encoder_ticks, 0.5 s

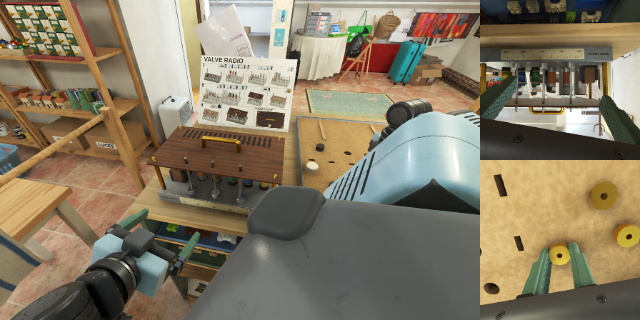R joints -45 42 80 101 77 -96 -66, 78 -702 874, 0 0 -100, -49 87 0, 25. L joints 108 14 -98 117 -156 40 -130, 411 -170 954, 33 -83 -45, 94 26 20, 110. Torso joints 406. Base. Head -55 40. Camera 163 -70 1321, 44 -63 -64, -82 -57 0
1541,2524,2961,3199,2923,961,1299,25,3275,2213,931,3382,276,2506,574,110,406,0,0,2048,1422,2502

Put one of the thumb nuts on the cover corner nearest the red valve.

1525,2532,3013,3206,2945,921,1304,19,3275,2213,931,3382,276,2506,574,110,406,0,0,2048,1423,2502
